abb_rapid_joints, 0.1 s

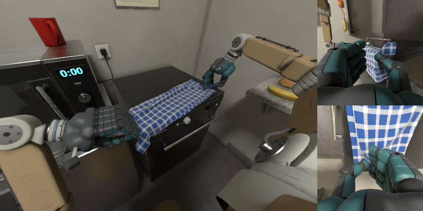R joints 15 93 74 95 -83 -23, 499 -686 38, 29 3 -96, 94 19 29, 0, tips 0 -12 180, 43 7 184, 14 7 184, -14 7 184, -43 7 184. L joints 34 -6 122 72 -113 -32, 396 -84 66, -16 -89 -43, 1 43 -90, 26, tips 0 27 180, 43 -24 183, 14 -24 183, -14 -24 183, -43 -24 183. Torso joints 332. Head -31 39. Camera 126 -51 389, 66 -40 -64, -52 -85 0
T_ROB_R: MoveAbsJ [15.1,92.8,74.0,95.2,-82.6,-23.0], vmax, fine, tool0;
T_ROB_R: g_MoveTo 0.0;
T_ROB_R: Set_thumb [0.0,-12.3,180.1];
T_ROB_R: Set_index [42.7,7.0,183.8];
T_ROB_R: Set_middle [14.2,7.1,183.8];
T_ROB_R: Set_ring [-14.2,7.0,183.8];
T_ROB_R: Set_little [-42.7,6.9,183.8];
T_ROB_L: MoveAbsJ [33.6,-6.1,121.7,71.6,-113.1,-31.9], vmax, fine, tool0;
T_ROB_L: g_MoveTo 25.9;
T_ROB_L: Set_thumb [0.0,27.4,180.2];
T_ROB_L: Set_index [42.7,-24.3,183.3];
T_ROB_L: Set_middle [14.2,-24.3,183.3];
T_ROB_L: Set_ring [-14.2,-24.3,183.3];
T_ROB_L: Set_little [-42.7,-24.3,183.3];
Set_torso [331.6];
Set_head [-31.5,39.0];

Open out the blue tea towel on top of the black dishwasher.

T_ROB_R: MoveAbsJ [15.1,92.8,74.0,95.2,-82.6,-22.9], vmax, fine, tool0;
T_ROB_R: Set_thumb [0.0,9.8,168.9];
T_ROB_R: Set_index [42.7,-3.7,179.1];
T_ROB_R: Set_middle [14.2,-3.7,179.1];
T_ROB_R: Set_ring [-14.2,-3.6,179.1];
T_ROB_R: Set_little [-42.7,-2.1,179.7];
T_ROB_L: MoveAbsJ [33.5,0.8,124.9,78.3,-109.8,-27.5], vmax, fine, tool0;
T_ROB_L: g_MoveTo 26.4;
T_ROB_L: Set_thumb [0.0,27.5,180.3];
T_ROB_L: Set_middle [14.2,-24.8,183.3];
T_ROB_L: Set_ring [-14.2,-24.8,183.3];
Set_head [-31.4,39.0];
